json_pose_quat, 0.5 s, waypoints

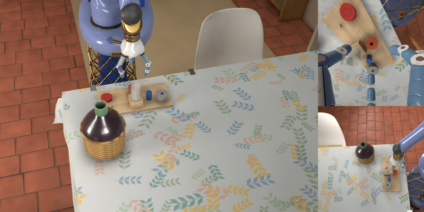R 398 90 146, -1 0 -100, -57 82 0, 84, tips 0 -51 147, 43 25 147, -42 25 147. Camera 1500 37 1084, -69 10 -72, 11 99 3
{"arm": {"position": [0.398, 0.090, 0.146], "rotation": [0.003, 0.300, -0.954, -0.002], "gripper": 0.084, "thumb": [0.000, -0.051, 0.147], "index": [0.043, 0.025, 0.147], "middle": [-0.042, 0.025, 0.147]}}

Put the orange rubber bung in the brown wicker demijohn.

{"arm": {"position": [0.395, 0.092, 0.095], "rotation": [-0.001, 0.300, -0.954, 0.001], "gripper": 0.068, "thumb": [0.000, -0.043, 0.146], "index": [0.035, 0.020, 0.146], "middle": [-0.035, 0.020, 0.146]}}
